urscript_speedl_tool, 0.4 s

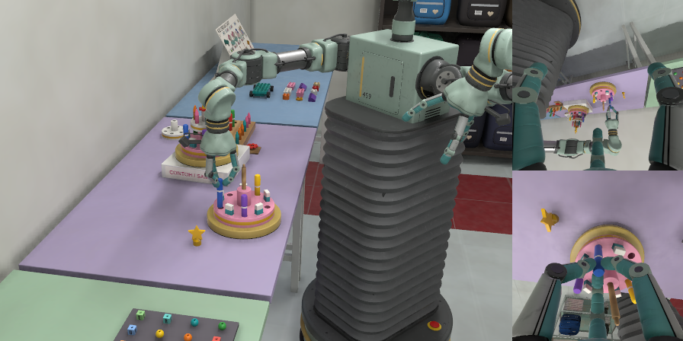R -97 695 1407, 0 100 0, 52 0 86, 11, tips 0 -11 146, 12 7 146, -13 8 145. L 415 489 1222, -37 91 22, -4 22 -98, 142, tips 0 82 147, 71 -41 147, -71 -41 147. Base. Camera 831, 0 43 90, 100 -1 0

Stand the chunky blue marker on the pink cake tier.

speedl(in_tool([-0.002, -0.001, 0.057, 0.00, 0.00, 0.00]), a=5) # right
rq_move(255) # right
set_thumb([0.000, 0.000, 0.000]) # right
set_index([0.000, 0.000, 0.000]) # right
set_middle([0.000, 0.000, 0.000]) # right
speedl(in_tool([0.000, 0.000, 0.000, 0.00, 0.00, 0.00]), a=5) # left
rq_move(0) # left
set_thumb([0.000, 0.000, 0.000]) # left
set_index([0.000, 0.000, 0.000]) # left
set_middle([0.000, 0.000, 0.000]) # left
set_base([0.000, 0.000, 0.000])
